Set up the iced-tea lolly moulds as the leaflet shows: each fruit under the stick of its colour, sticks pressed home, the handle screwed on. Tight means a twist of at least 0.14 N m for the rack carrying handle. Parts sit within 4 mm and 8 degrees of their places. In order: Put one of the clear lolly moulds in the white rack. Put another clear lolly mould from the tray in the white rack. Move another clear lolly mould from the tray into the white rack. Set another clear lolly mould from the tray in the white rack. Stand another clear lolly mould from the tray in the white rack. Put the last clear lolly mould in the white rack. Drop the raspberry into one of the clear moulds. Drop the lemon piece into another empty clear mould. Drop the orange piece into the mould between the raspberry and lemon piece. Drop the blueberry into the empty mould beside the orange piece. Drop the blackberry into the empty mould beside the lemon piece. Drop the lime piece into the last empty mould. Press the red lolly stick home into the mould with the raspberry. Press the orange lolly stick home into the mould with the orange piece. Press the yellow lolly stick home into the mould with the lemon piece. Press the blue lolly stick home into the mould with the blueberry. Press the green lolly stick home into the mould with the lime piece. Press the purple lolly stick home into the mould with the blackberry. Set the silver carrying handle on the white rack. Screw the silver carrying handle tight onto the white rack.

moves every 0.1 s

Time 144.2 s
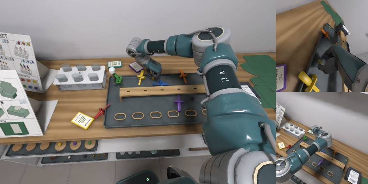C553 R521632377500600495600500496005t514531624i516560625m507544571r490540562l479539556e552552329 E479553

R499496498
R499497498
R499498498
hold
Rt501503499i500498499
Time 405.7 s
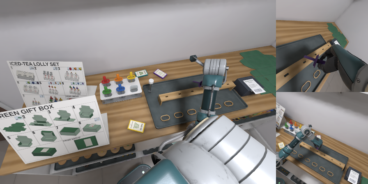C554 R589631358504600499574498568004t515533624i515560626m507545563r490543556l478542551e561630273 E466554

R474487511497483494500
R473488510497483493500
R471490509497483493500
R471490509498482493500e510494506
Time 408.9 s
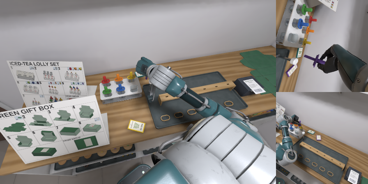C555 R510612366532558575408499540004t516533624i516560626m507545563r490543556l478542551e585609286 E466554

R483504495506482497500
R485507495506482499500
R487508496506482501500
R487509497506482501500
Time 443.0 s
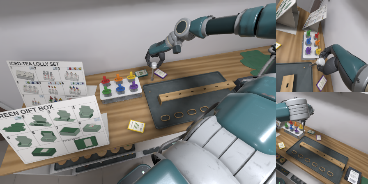C555 R520611372500600500405500530023t516528624i523565625m506566625r490543556l478542551e590528309 E466554

R508495502e513525495
R509496502500498500500e515532494
R507498501500498500500e513538495
R504499502501498500500e511544496
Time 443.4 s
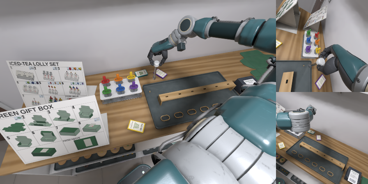C555 R523610374499600500404499527023t516528624i523565625m506566625r490543556l478542551e595539307 E466554

R503500500500498500500e509549496
R502500500e505546497
R500501500500499499500
R498502501500498499500e497522502
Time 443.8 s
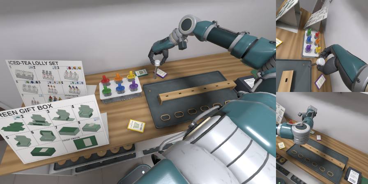C555 R524609375500600500403500525023t516528624i523565625m506566625r490543556l478542551e597556306 E466554

R495501502501497500500
R491503504501496500500
R485506505500496500500
R479502507500495500500
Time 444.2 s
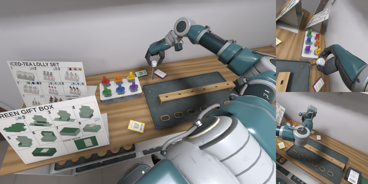C555 R519613378500600500402500520023t516528624i523565625m506566625r490543556l478542551e593568309 E466554

R476500506500495500500
R476498505500496500500t501523493e475527515
R479496503500497500500e476523513
R483496502500498500500e480517510
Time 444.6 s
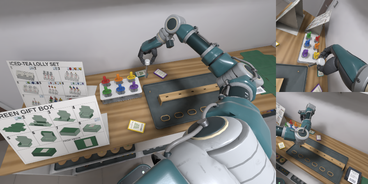C555 R510612380500600500401500514023t515527624i523565625m506566625r490543556l478542551e583579315 E466554

R488496501501498500500e486509507
R494498499
R498498499
hold
hold
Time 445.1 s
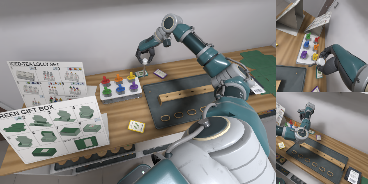C555 R508612381500600500401500513023t515527624i523565625m506566625r490543556l478542551e579582317 E466554

hold
R495499497500497500500
R490500496500492500500
R485500496500488500500
R483500497500486500500
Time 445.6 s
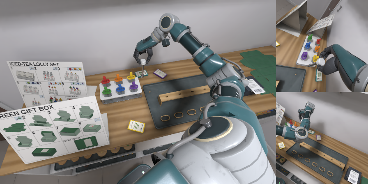C555 R504612380500600500400499503023t515527624i523565625m506566625r490543556l478542551e575583319 E466554

R482501496500484500500
R481501494500484500500
R480500494500484500500
R479500494500484500500
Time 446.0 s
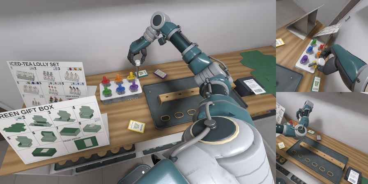C555 R497613379499600500402499480023t515527624i523565625m506566625r490543556l478542551e566586324 E466554

R479499494500484500500
R479499494500484500500
R478500494501484500500
R477502494501484500500
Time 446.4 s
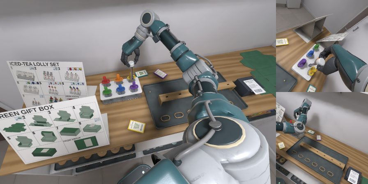C555 R488613377499600500409499458023t515527624i523565625m506566625r490543556l478542551e555586328 E466554

R477503493501484500500
R477502492501484500500
R478501492501485500500
R480501492501485500500
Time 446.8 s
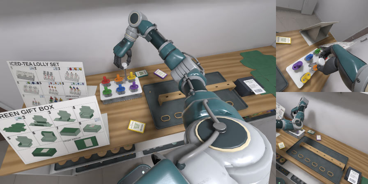C555 R479615375499600501421500438023t515527624i523565625m506566625r490543556l478542551e544586331 E466554

R480501493500484500500
R480502494500484500500
R483502495501488500500
R488502495501492500500
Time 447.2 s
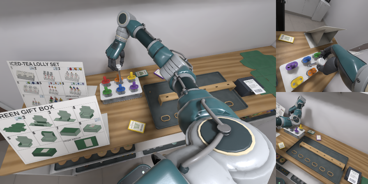C555 R471616373499600501436500423023t515527624i523565625m506566625r490543556l478542551e534584333 E466554

R494502496501496500500
R498504497500498500500
R500507498
R499510498
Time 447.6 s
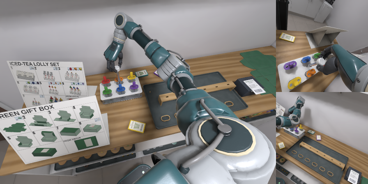C555 R470618373499600501440500420023t515527624i523565625m506566625r490543556l478542551e532584333 E466554

R498511498
R498510498
R500508498
R501506497
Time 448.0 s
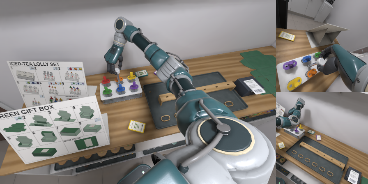C555 R469622373499600501439500420023t515527624i523565625m506566625r490543556l478542551e532586332 E466554

hold
hold
hold
R500500499
R500502499
